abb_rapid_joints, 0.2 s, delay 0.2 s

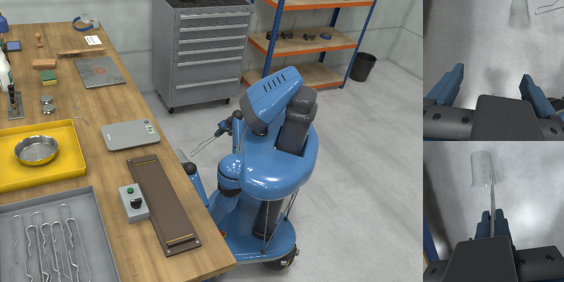R joints 64 15 117 32 -116 5, 365 -554 369, 51 5 -86, -66 -62 -43, 9. L joints -35 4 130 12 -93 -12, 433 -83 389, 41 -53 -74, -79 -61 0, 94. Torso joints 55. Camera -113 1382 1879, 20 -76 -62, -94 -34 11
T_ROB_R: MoveAbsJ [64.0,14.5,117.2,32.4,-115.8,5.4], vmax, fine, tool0;
T_ROB_R: g_MoveTo 9.2;
T_ROB_L: MoveAbsJ [-34.7,4.3,130.0,11.6,-93.5,-12.3], vmax, fine, tool0;
T_ROB_L: g_MoveTo 93.5;
Set_torso [54.5];

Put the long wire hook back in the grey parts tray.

T_ROB_R: MoveAbsJ [64.1,14.1,116.9,32.4,-115.2,4.9], vmax, fine, tool0;
T_ROB_R: g_MoveTo 0.0;
T_ROB_L: MoveAbsJ [-34.7,3.9,129.7,11.6,-92.7,-12.4], vmax, fine, tool0;
Set_torso [97.9];
